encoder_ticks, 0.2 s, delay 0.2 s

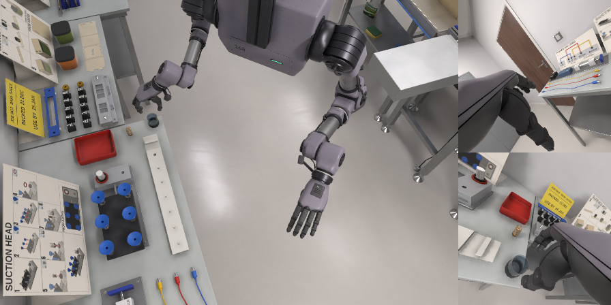R joints -50 20 126 -26 -67 85, 182 -414 92, 0 0 -100, 51 -86 0, 60, tips 15 9 124, 24 84 125, 5 84 125, -11 40 66, -27 38 59. L joints -30 12 134 -2 -37 14, 399 300 220, 50 0 -87, -87 0 -50, 96, tips 15 12 123, 26 -105 124, 5 -106 125, -16 -106 122, -40 -102 103. Torso joints 617. Base. Camera 847 281 1306, -45 -22 -87, -46 89 1
1475,2272,3486,1756,1291,3010,60,15,9,124,24,84,125,5,84,125,-11,40,66,-27,38,59,1711,2184,3569,2022,1626,2205,96,15,12,123,26,-105,124,5,-106,125,-16,-106,122,-40,-102,103,617,0,0,2048

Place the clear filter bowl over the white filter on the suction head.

1527,2214,3388,1727,1353,2986,60,15,9,124,24,84,126,5,85,125,-11,40,66,-27,38,59,1711,2184,3569,2022,1625,2205,96,15,12,123,26,-105,124,5,-106,125,-16,-106,122,-40,-102,103,617,0,0,2048
